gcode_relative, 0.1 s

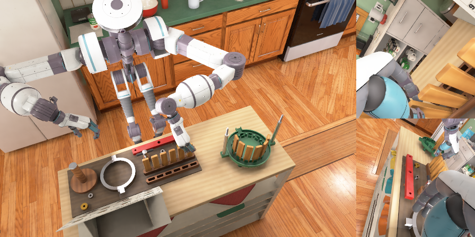R 490 -336 204, 0 0 -100, 35 94 0, 60, tips 21 18 153, 30 98 155, 6 98 154. L 715 122 136, 0 37 -93, -100 1 0, 9, tips 21 -43 154, 30 -73 155, 6 -73 155. Base. Camera 1389 -124 1252, -60 18 -78, 36 93 -6

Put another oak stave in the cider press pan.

T2 G91 G1 X-0.6 Y-0.9 Z8.5 A0.0 B0.0 C0.0 S0.0
T2 M100 (thumb) 1.0 -4.9 -1.7
T2 M100 (index) 0.0 3.2 -0.8
T2 M100 (middle) 0.0 2.1 -0.6
